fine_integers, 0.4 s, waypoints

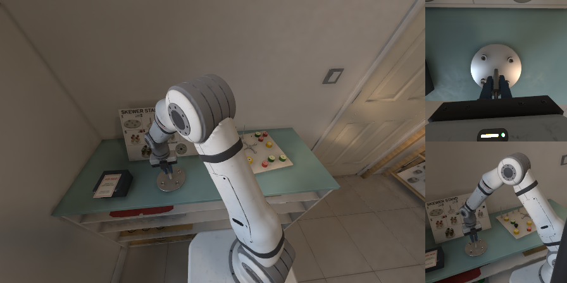R 438 326 73, 0 0 -100, 13 -99 0, 15. Base. Camera 6 142 671, 72 -6 -69, -9 -100 0
43773,32575,7334,31337,2080,-45,1477,0,0,0

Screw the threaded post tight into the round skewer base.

43765,32674,7373,29092,-11855,-43,1034,-7,2,1
